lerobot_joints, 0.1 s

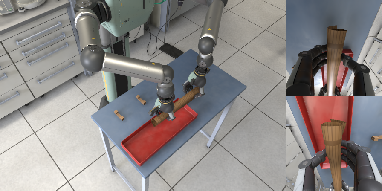R joints 100 33 -112 89 -69 12 -33, 579 -178 109, 0 10 -99, -100 -1 0, 28, tips 0 -23 144, 23 22 146, 0 22 147, -23 23 147. L joints 97 14 -106 81 -71 11 -22, 578 30 111, 0 -10 -99, 100 0 0, 30, tips 0 23 145, 23 -21 146, 0 -24 147, -23 -25 147. Torso joints 785. Base. Camera 987 -681 1112, -46 40 -80, 65 76 0
{"right_j1.pos": 100.2, "right_j2.pos": 32.7, "right_j3.pos": -112.0, "right_j4.pos": 89.2, "right_j5.pos": -68.8, "right_j6.pos": 11.9, "right_j7.pos": -33.4, "right_grip.pos": 22, "right_thumb_x.pos": 0.0, "right_thumb_y.pos": -23.0, "right_thumb_z.pos": 144.4, "right_index_x.pos": 23.0, "right_index_y.pos": 21.9, "right_index_z.pos": 146.1, "right_middle_x.pos": 0.0, "right_middle_y.pos": 22.4, "right_middle_z.pos": 146.6, "right_ring_x.pos": -23.0, "right_ring_y.pos": 23.4, "right_ring_z.pos": 146.7, "left_j1.pos": 96.5, "left_j2.pos": 14.1, "left_j3.pos": -106.1, "left_j4.pos": 80.6, "left_j5.pos": -71.0, "left_j6.pos": 10.8, "left_j7.pos": -22.3, "left_grip.pos": 23, "left_thumb_x.pos": 0.0, "left_thumb_y.pos": 22.9, "left_thumb_z.pos": 144.5, "left_index_x.pos": 23.0, "left_index_y.pos": -21.2, "left_index_z.pos": 146.3, "left_middle_x.pos": 0.0, "left_middle_y.pos": -24.4, "left_middle_z.pos": 146.8, "left_ring_x.pos": -23.0, "left_ring_y.pos": -25.4, "left_ring_z.pos": 146.8, "t1.pos": 785.3, "forward.pos": 0.0, "left.pos": 0.0, "turn_left.pos": 0.0}

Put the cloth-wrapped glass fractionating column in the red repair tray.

{"right_j1.pos": 100.5, "right_j2.pos": 36.0, "right_j3.pos": -114.0, "right_j4.pos": 85.5, "right_j5.pos": -68.5, "right_j6.pos": 13.3, "right_j7.pos": -40.2, "right_grip.pos": 10, "right_thumb_x.pos": 0.0, "right_thumb_y.pos": -10.4, "right_thumb_z.pos": 140.3, "right_index_x.pos": 23.0, "right_index_y.pos": 16.3, "right_index_z.pos": 144.6, "right_middle_x.pos": 0.0, "right_middle_y.pos": 15.4, "right_middle_z.pos": 144.1, "right_ring_x.pos": -23.0, "right_ring_y.pos": 14.6, "right_ring_z.pos": 144.1, "left_j1.pos": 95.6, "left_j2.pos": 5.7, "left_j3.pos": -106.4, "left_j4.pos": 71.0, "left_j5.pos": -70.8, "left_j6.pos": 12.5, "left_j7.pos": -22.9, "left_grip.pos": 12, "left_thumb_x.pos": 0.0, "left_thumb_y.pos": 10.0, "left_thumb_z.pos": 140.6, "left_index_x.pos": 23.0, "left_index_y.pos": -15.5, "left_index_z.pos": 144.4, "left_middle_x.pos": 0.0, "left_middle_y.pos": -16.5, "left_middle_z.pos": 144.7, "left_ring_x.pos": -23.0, "left_ring_y.pos": -17.4, "left_ring_z.pos": 144.6, "t1.pos": 788.4, "forward.pos": 0.0, "left.pos": 0.0, "turn_left.pos": 0.0}
